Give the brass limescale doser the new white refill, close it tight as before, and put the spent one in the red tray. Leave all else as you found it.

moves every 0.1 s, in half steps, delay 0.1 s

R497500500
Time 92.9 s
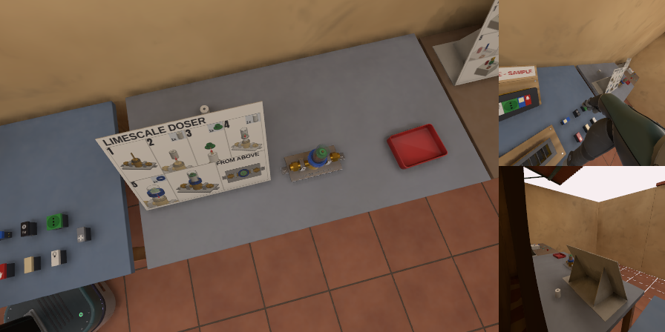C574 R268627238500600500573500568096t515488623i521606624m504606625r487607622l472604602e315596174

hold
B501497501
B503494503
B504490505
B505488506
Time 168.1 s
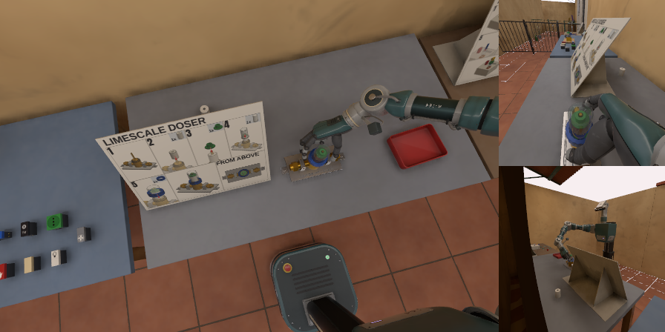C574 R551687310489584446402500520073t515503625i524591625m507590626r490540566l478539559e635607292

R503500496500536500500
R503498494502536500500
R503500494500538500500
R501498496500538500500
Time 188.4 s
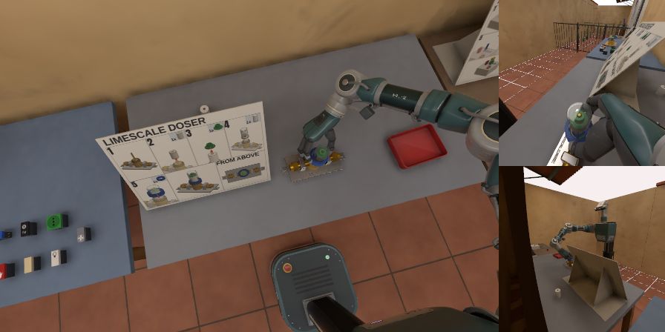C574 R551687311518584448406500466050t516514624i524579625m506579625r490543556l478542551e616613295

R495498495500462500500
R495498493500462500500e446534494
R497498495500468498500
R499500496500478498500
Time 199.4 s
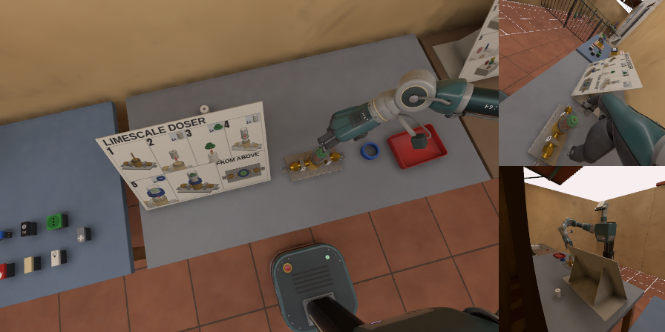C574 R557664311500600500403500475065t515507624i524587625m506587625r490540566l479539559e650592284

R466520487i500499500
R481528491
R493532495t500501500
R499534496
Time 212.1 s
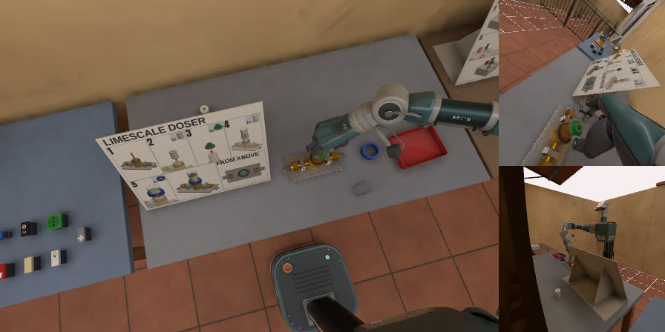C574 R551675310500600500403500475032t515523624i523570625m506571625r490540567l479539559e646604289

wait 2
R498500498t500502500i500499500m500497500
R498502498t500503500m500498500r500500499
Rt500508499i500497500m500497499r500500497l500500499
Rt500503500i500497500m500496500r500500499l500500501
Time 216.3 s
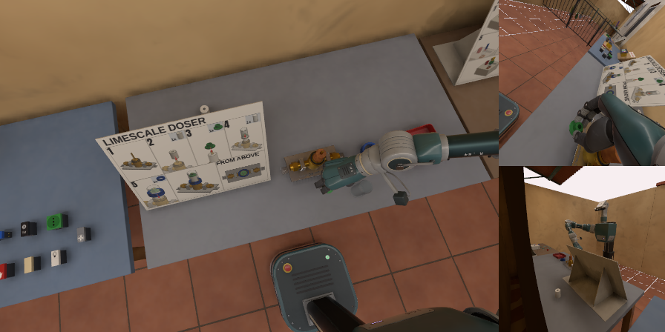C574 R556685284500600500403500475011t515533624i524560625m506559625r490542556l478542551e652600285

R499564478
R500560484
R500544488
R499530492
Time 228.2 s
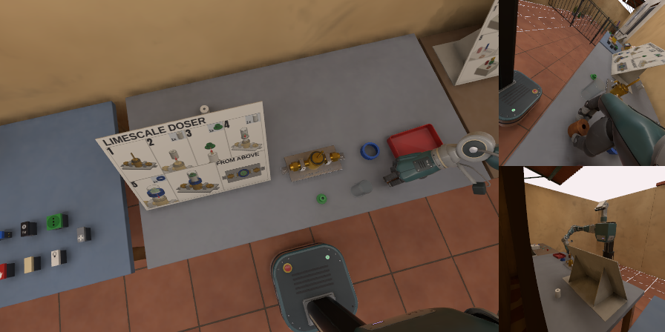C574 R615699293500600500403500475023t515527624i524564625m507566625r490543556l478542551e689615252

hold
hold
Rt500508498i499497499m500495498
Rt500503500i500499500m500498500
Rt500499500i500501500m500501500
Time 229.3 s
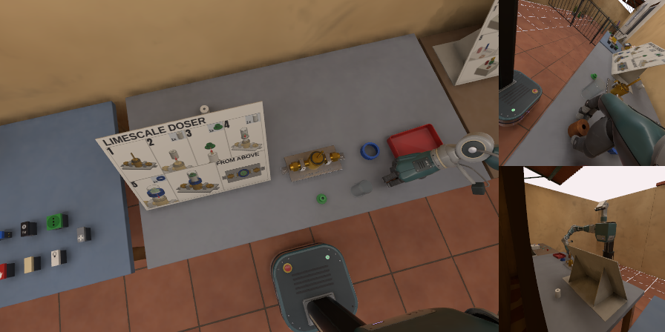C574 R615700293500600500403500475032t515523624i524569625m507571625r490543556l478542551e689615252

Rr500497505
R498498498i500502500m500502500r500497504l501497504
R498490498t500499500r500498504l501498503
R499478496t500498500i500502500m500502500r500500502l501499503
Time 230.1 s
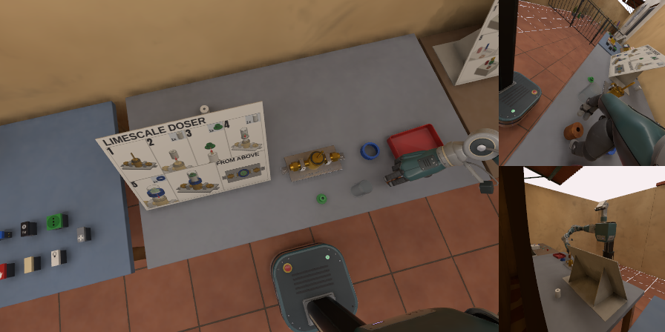C574 R615692293500600500403500475045t515517624i524577625m507577625r490539565l479539559e691614249

hold
hold
R492482503m500501500
R482462510t500498500i500502500m500502500
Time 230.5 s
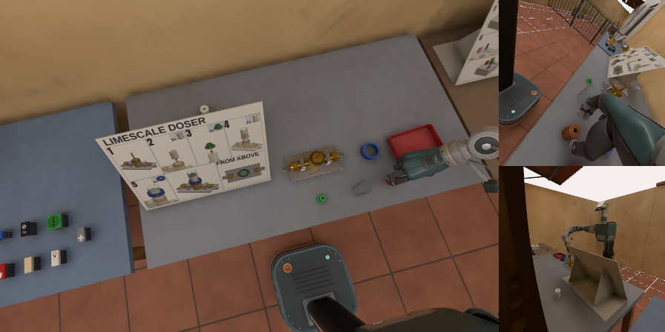C574 R615691293500600500403500475045t515517624i524577625m507577625r490540566l479539560e691614249

R473440520
R466428527i500502500m500502500
R462428537
R457440542500498500500t501499500e467472548
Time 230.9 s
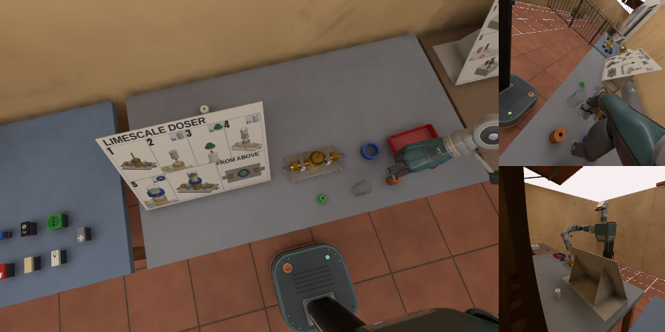C574 R610680297500600500403500475049t514515624i524579625m507579625r490540566l479539560e689611252

R449462555
R442478564500496500500i500501500
R440486568500496500500t500499500
R438486568500496500500m500501500
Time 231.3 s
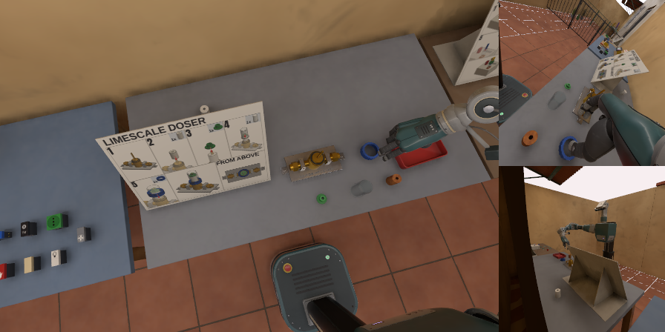C574 R600671309500600500404500474050t515514624i524579625m507580625r490540566l479539560e680606265

R438486568502496500500
R438490568502496500500t500499500i500501500
R436490565502496500500
R434488563t500499500
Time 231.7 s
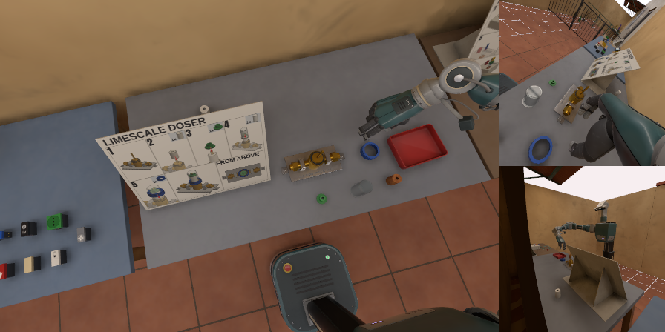C574 R587668324500600499404500471052t515513624i524580625m507581625r490540566l479539560e665605278

R434486565502496500500e412496546
R438486562
R450486551502496500500
R464490537
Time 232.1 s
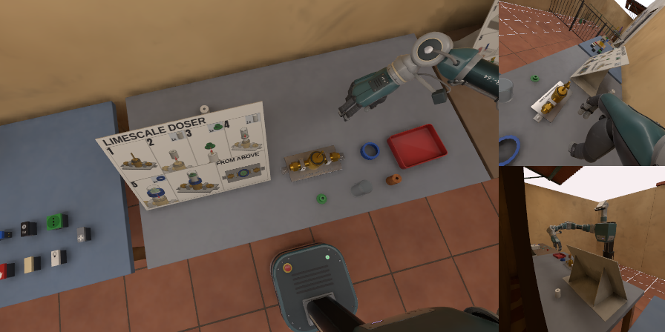C574 R572666340500600499405500468053t515513624i524581625m507581625r490540566l479539560e643605290

R483494520
hold
hold
R499500496
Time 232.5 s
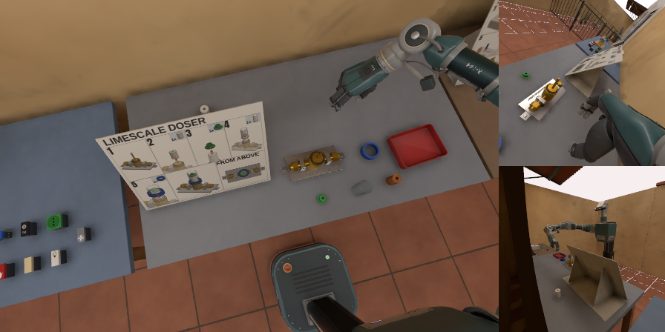C574 R569665344500600500406499467053t515513624i524581625m507581625r490540566l479539560e640605291

hold
R501500496
R505498497 B501500502
R507498495500502500500 B501500503
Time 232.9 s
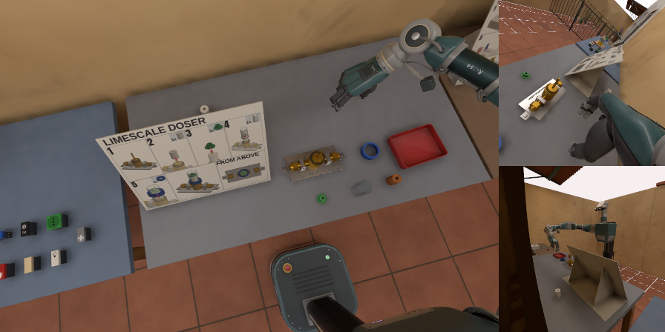C574 R569665344500600500406500467053t515513624i524581625m507581625r490540566l479539560e640605291

R507498495 B502500505
R511500494500502500500 B502500506
R515498492500502500500 B503499507
R519500493500504498500 B503499508
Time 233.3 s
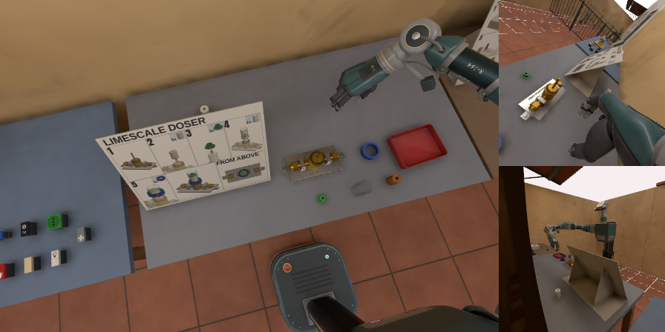C574 R569665344499600500406499467053t515513624i524581625m507581625r490540566l479539560e640605292

R522498491500504500500 B504499509
R522498490500504500500 B504500510
R524498490500506500500 B504500511
R527498489500506500500 B505499513
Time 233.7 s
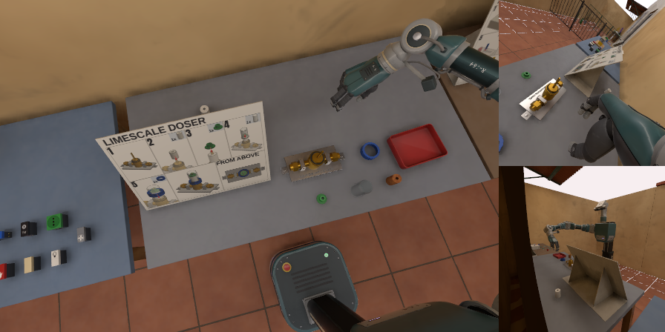C574 R570665344500600500406500467053t515513624i524581625m507581625r490540566l479539560e643604293

R531498488500506500500 B505499514
R535498489500506500500 B506499515
R535500487500506500500 B506499516
R536498486500506500500 B506499517
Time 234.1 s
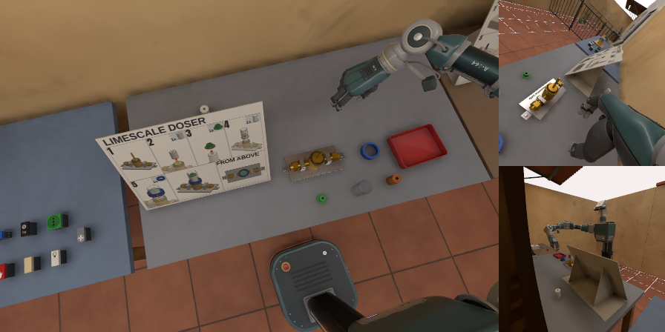C574 R570665344499600500405499468053t515513624i524581625m507581625r490540566l479539560e645604295

R539500485500508498500 B507499518
R541498484500508498500 B507499519
R543498485500508500500 B508499520
R546500484500508500500 B508499520
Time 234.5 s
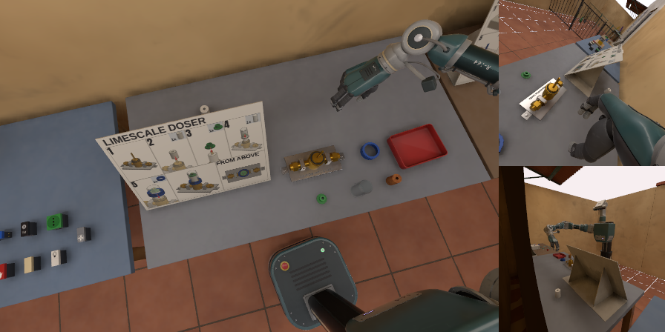C574 R570665344500600500405500468053t515513624i524581625m507581625r490540566l479539560e648604298

R549498483500508500500 B508499521
R550498482500508500500 B508499522
R551498481500510500500 B508499523
R552500480500510500500 B509498523
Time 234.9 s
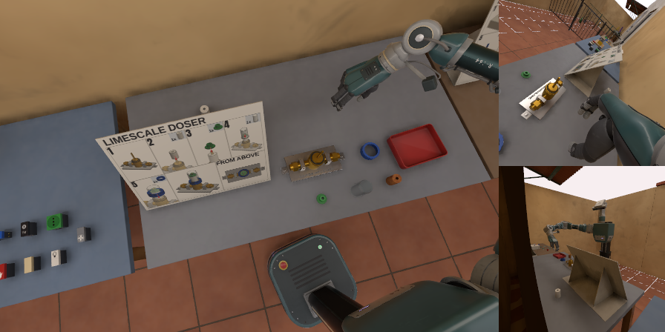C574 R570665344500600500405500468053t515513624i524581625m507581625r490540566l479539560e651604300

R554500481498510499500 B509498524
R554498482500510500500 B509498524
R555498481500510500500 B509499525
R555498478500510500500 B510499525
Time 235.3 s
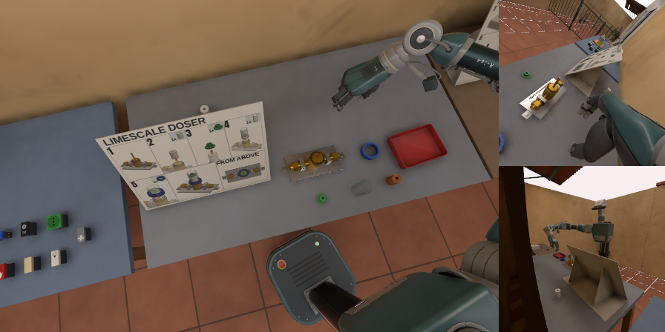C574 R571665344499600500405499468053t515513624i524581625m507581625r490540566l479539560e653605302

R556498479498510499500 B510499525
R556500480499510497500 B510499525
R559500480501510498500 B510498526
R560498480500510500500 B510498526
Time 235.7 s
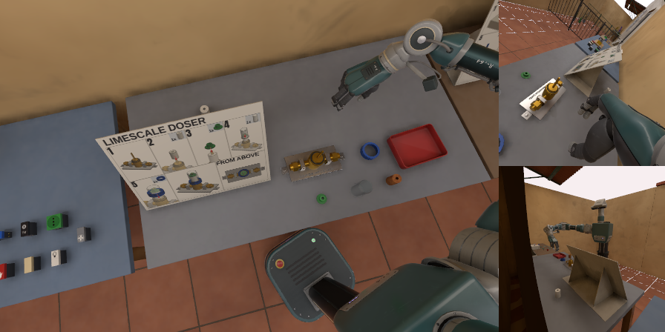C574 R571665344500600500405500468053t515513624i524581625m507581625r490540566l479539560e655609304

R559498480500510500500 B510498526
R558500480500510500500 B509499526
R557498478500510500500 B509499526
R558498479500510500500 B510499526
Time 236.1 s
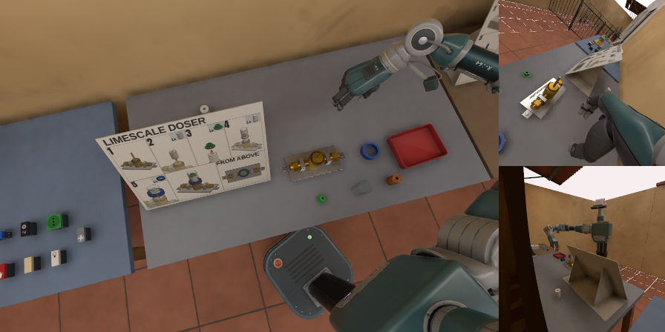C574 R571665344500600500405500468053t515513624i524581625m507581625r490540566l479539560e656612305

R556498479500510500500 B510499525
R557500480498510499500 B510498525
R555498480498510499500e538534449 B509498525
R557500480500510500500 B509498525
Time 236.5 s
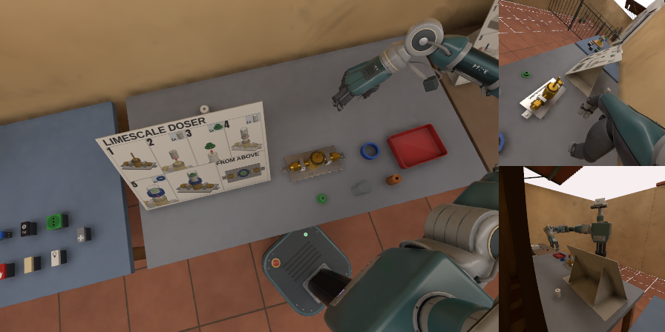C574 R571665344500600500405499468053t515513624i524581625m507581625r490540566l479539560e656619304

R553498480500510500500 B509499524
R553500481500510497500 B509499524
R551498482501510498500 B509499523
R550500482500510500500 B509499522
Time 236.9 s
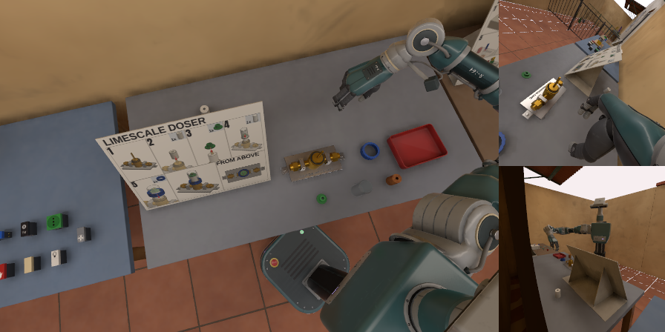C574 R571665344500600500405500469053t515513624i524581625m507581625r490540566l479539560e655625303

R550500483500508500500e525528453 B509499521
R547498483500508500500 B508499521
R545498484500508500500 B507499521
R544500484499508499500 B507499520
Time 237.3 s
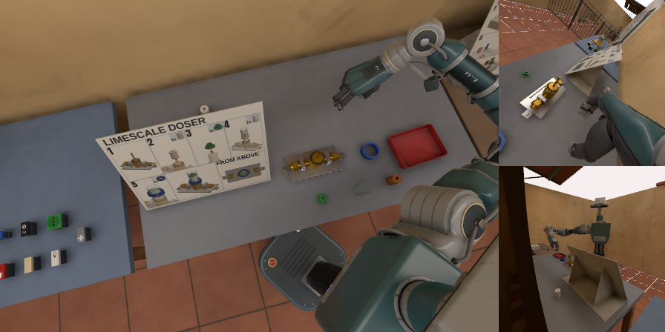C574 R571665344499600500405499469053t515513624i524581625m507581625r490540566l479539560e653630302

R541500484499508499500 B507499519
R538500485500506500500e516518462 B507499517
R537498487500506500500e514518465 B506499516
R534498487500506500500e513516467 B506499516
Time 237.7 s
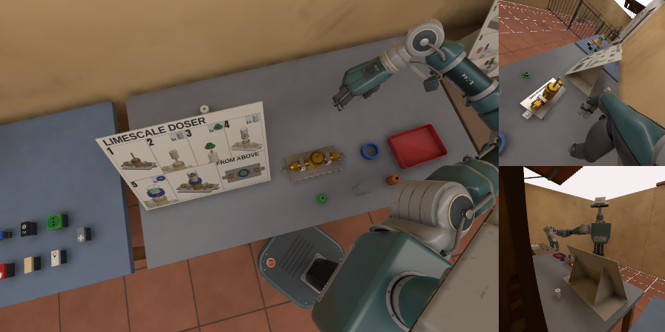C574 R571665344499600500405499469053t515513624i524581625m507581625r490540566l479539560e651633300

R533500489499506499500e513512469 B506499515
R530500489500506500500 B505499514
R526500491502506499500 B505499512
R523498491 B504499511
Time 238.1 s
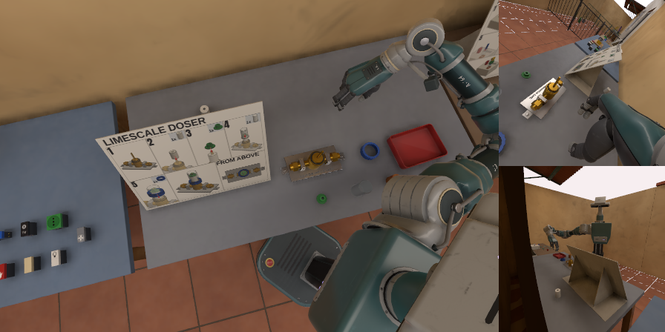C574 R571665344499600500405499469053t515513624i524581625m507581625r490540566l479539560e648636298

R521500491499504498500 B504499510
R519500492 B503499509
R518500493500504500500 B503500508
R513500494 B502500507
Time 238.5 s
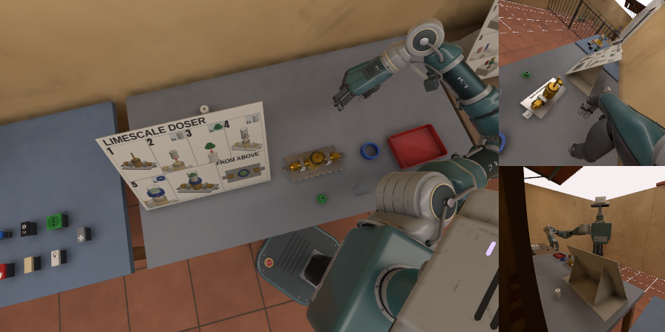C574 R572665344500600500405500469053t515513624i524581625m507581625r490540566l479539560e647636297

R509498495500502500500e501508492 B502500505
R506498495 B502500504
R505500496
B501500502
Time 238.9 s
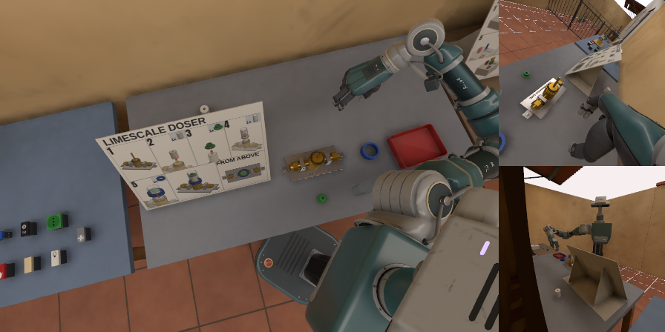C574 R571665344499600500405499469053t515513624i524581625m507581625r490540566l479539560e646637297

hold
hold
hold
R485502507m500501500
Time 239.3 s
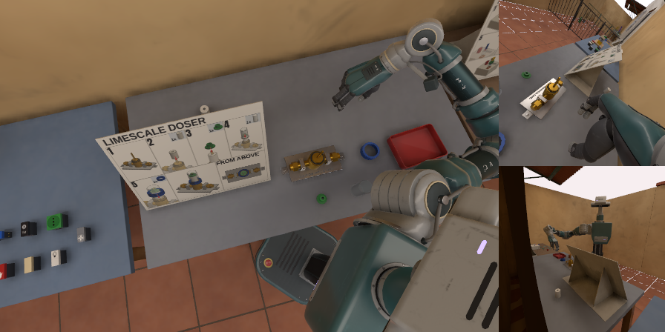C574 R571665344500600500405500468053t515513624i524581625m507581625r490540566l479539560e645637297

R468504517500498500500
R446508531500496500500e475488557
R432510540500494500500t500499500i500501500e466484571
R424510543502494499500e460478576
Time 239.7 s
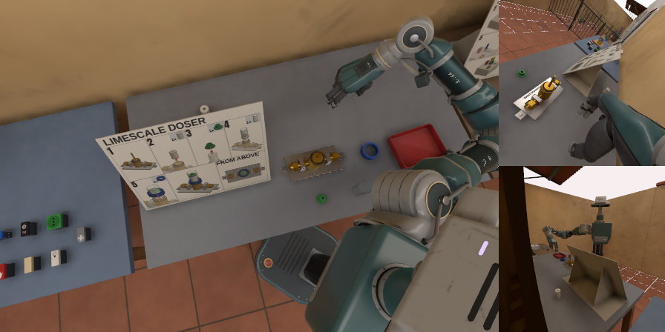C574 R564666349499600499406499466053t515513624i524581625m507581625r490540566l479539560e641635308

R426510542502494499500e456472574
R428510540501494502500e456472567
R428512538501494502500m499501500e452470565
R431512538502494499500e449468562
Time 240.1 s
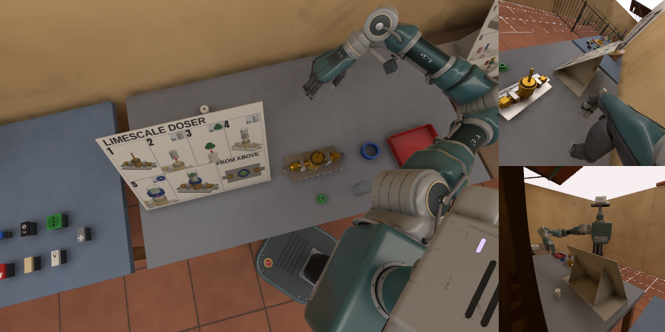C574 R548669358500600499407500462055t515512624i524582625m507582625r490540566l479539560e631628323

R430512536502494499500t500499500i500501500m500501500
R426510529
R424512516501498502500
R420512504
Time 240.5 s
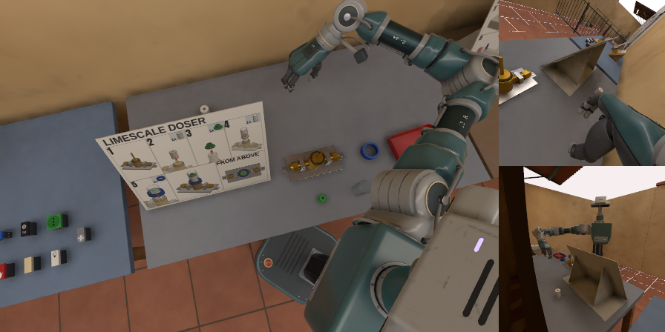C574 R535671365501600500409501459056t515511624i524582625m506582625r490540566l479539560e622622332

R419514496t500499500
R418516495
R418518495i500501500m500501500
R416516496
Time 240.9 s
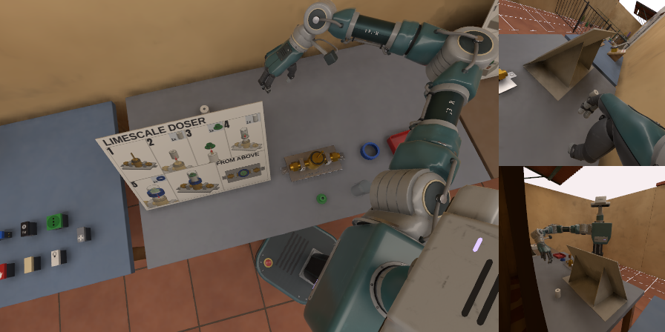C574 R518675366501600500409501459057t515511624i524582625m507583625r490540566l479539560e609615341

R420514494
R435512494
R454508495
R478502497
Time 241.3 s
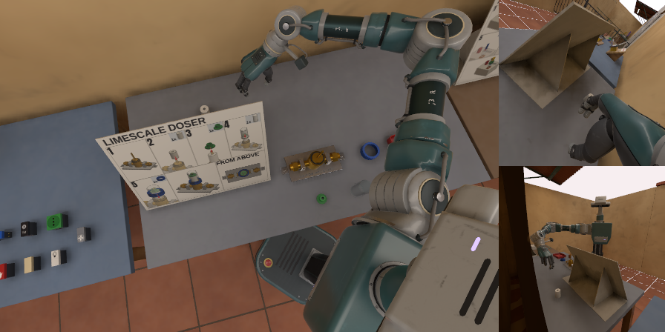C574 R500678366501600500409501459058t515511624i524583625m507583625r490540566l479539560e592610348

hold
hold
hold
hold
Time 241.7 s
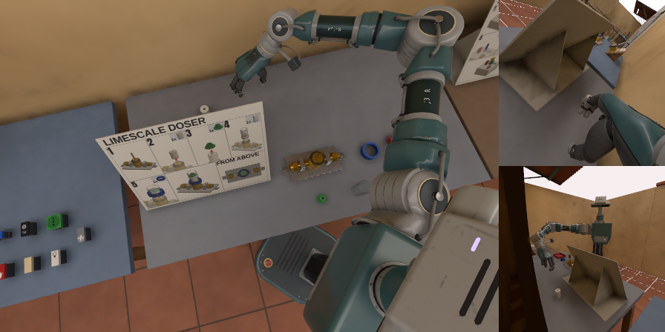C574 R498679366500600500409500459058t515511624i524583625m507583625r490540566l479539560e592610348

hold
R485504494
R470510490
R450516488
R438518485
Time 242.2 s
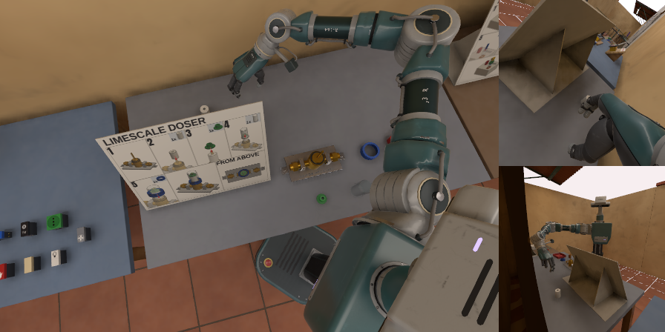C574 R495680365500600500409500459058t515511624i524583625m507583625r490540566l479539560e589610348

R431520480
R430520478
R430522478
R432522477
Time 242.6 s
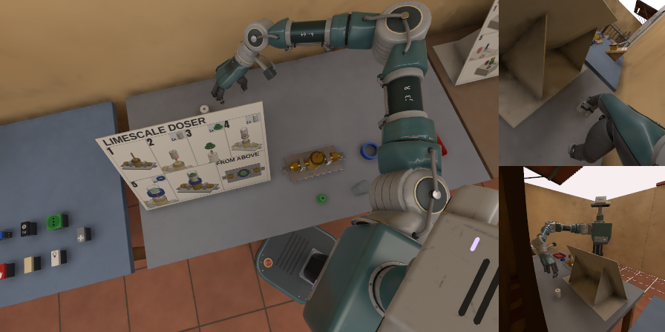C574 R481684362500600500409500459058t515510624i524583625m507583625r490540566l479539560e575610350

R435520477e430502498
R439518479e434504496
R443514481
R449510483
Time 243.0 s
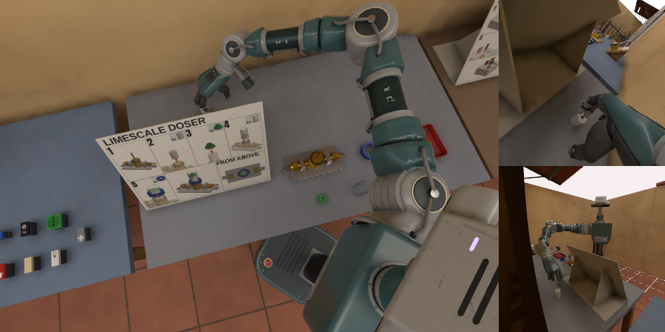C574 R467689358501600500409500459058t515510624i524583625m507583625r490540566l479539560e561610350

R460506488
R473506491
R487504493
hold
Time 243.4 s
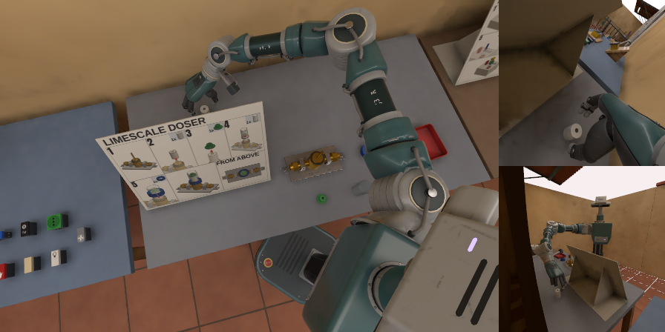C574 R458691356500600500409500459058t515510624i524583625m507583625r490540566l479539560e552612349

hold
hold
hold
R502502499t500501500i500499500
